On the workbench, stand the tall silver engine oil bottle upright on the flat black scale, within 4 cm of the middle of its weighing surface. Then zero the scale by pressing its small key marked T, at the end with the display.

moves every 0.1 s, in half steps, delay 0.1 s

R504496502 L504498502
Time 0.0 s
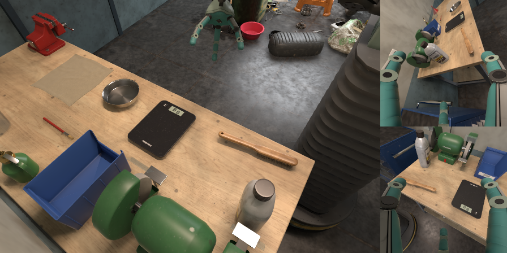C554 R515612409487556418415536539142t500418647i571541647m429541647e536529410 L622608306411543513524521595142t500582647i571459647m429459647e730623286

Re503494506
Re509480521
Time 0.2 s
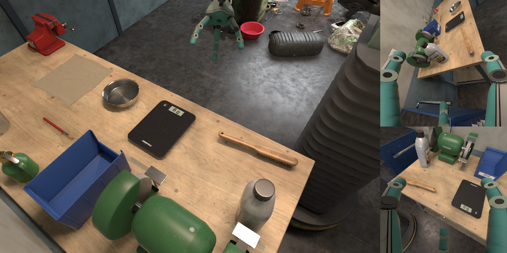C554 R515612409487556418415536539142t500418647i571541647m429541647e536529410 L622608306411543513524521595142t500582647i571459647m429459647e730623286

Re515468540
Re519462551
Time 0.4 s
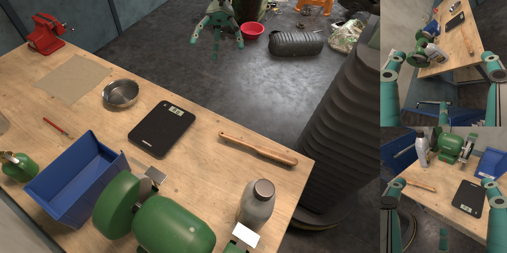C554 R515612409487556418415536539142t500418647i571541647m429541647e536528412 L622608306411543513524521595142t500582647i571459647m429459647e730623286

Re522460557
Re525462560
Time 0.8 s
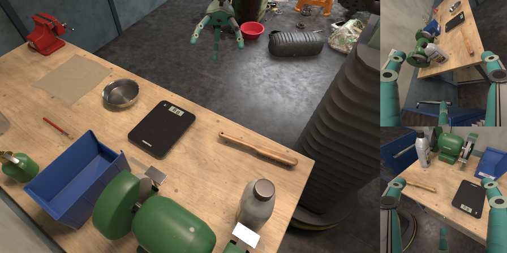C554 R515612409487556418415536539142t500418647i571541647m429541647e540522420 L622608306411543513524521595142t500582647i571459647m429459647e730623286

R527504428504500509500e517480455
R536504401505500512500
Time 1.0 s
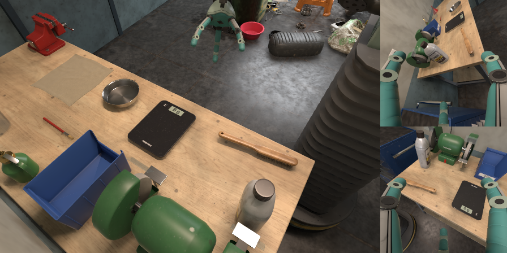C554 R516612407486556418415535539142t500418647i571541647m429541647e541520423 L622608306411543513524521595142t500582647i571459647m429459647e730623286

R544506383506498514500
R547506376506498514500
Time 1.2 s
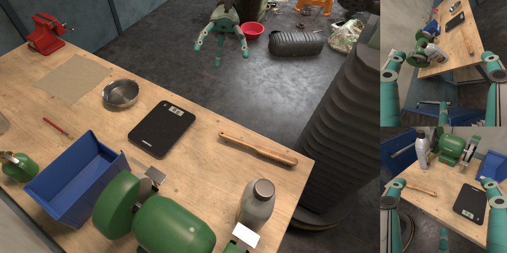C554 R518613399484556419414532539142t500418647i571541647m429541647e543518418 L622608306411543513524521595142t500582647i571459647m429459647e730623286

R549508372507498517500
R549510372508498515500e540498372
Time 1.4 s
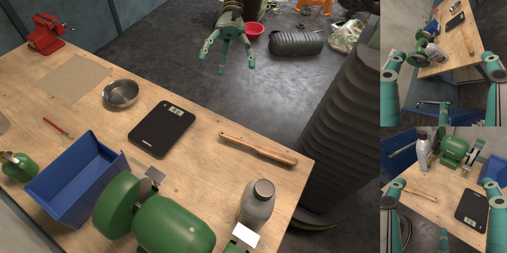C554 R521613389482557420412528539142t500418647i571541647m429541647e544517410 L622608306411543513524521595142t500582647i571459647m429459647e730623286

R550510370507500517500
R548508370505500516500
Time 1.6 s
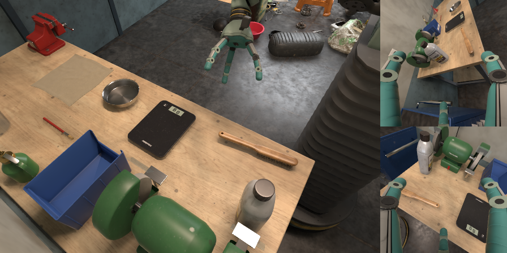C554 R524614379480558421411523539142t500418647i571541647m429541647e547517400 L622608306411543513524521595142t500582647i571459647m429459647e730623286

R550508370505500516500
R548508371505498516500
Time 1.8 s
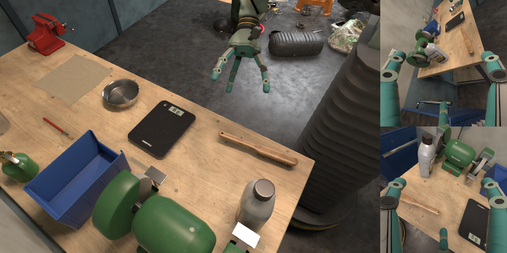C554 R528615368477558422410518540142t500418647i571541647m429541647e551517390 L622608306411543513524521595142t500582647i571459647m429459647e730623286

R548510371505498516500e600526349
R548510371505498516500e619530352
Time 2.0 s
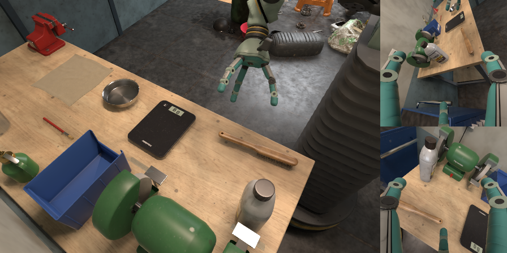C554 R531616358475559423409514540142t500418647i571541647m429541647e557518379 L622608306411543513524521595142t500582647i571459647m429459647e730623286

R548510371505498516500e635534361
R547508376506500514500e646538373
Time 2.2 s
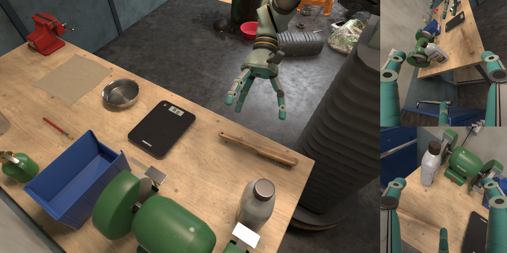C554 R534617348473559424409509540142t500418647i571541647m429541647e565520367 L622608306411543513524521595142t500582647i571459647m429459647e730623286

R544508387504500514500
R537506404505500512500
